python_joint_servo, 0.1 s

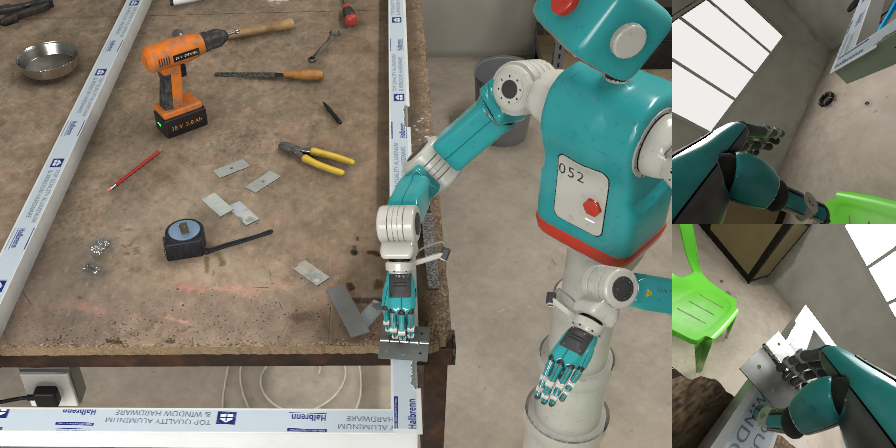R joints 22 35 -27 104 50 -69 -9, 340 -113 936, -6 4 -100, 76 66 -2, 33, tips 10 9 82, 14 53 83, 2 51 82, -8 53 80, -18 55 73. L joints -10 22 -20 134 -18 -67 43, 303 131 962, 34 1 -94, -92 -17 -34, 63, tips 10 8 81, 14 -69 82, 3 -70 83, -8 -70 80, -19 -69 68. Torso joints 463. Camera 1088 584 1970, -51 -59 -63, -73 68 -4
right.servo_j([0.382, 0.614, -0.477, 1.820, 0.873, -1.196, -0.156])
right.gripper.move(0.033)
right.move_thumb(0.010, 0.009, 0.082)
right.move_index(0.014, 0.053, 0.083)
right.move_middle(0.002, 0.051, 0.082)
right.move_ring(-0.008, 0.053, 0.080)
right.move_little(-0.018, 0.055, 0.073)
left.servo_j([-0.177, 0.380, -0.348, 2.335, -0.320, -1.175, 0.750])
left.gripper.move(0.063)
left.move_thumb(0.010, 0.008, 0.081)
left.move_index(0.014, -0.069, 0.082)
left.move_middle(0.003, -0.070, 0.083)
left.move_ring(-0.008, -0.070, 0.080)
left.move_little(-0.019, -0.069, 0.068)
torso.move(0.463)

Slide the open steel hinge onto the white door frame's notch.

right.servo_j([0.507, 0.507, -0.541, 1.672, 0.856, -1.207, -0.200])
right.gripper.move(0.034)
right.move_middle(0.003, 0.054, 0.082)
right.move_little(-0.018, 0.054, 0.073)
left.servo_j([-0.179, 0.380, -0.348, 2.338, -0.321, -1.175, 0.750])
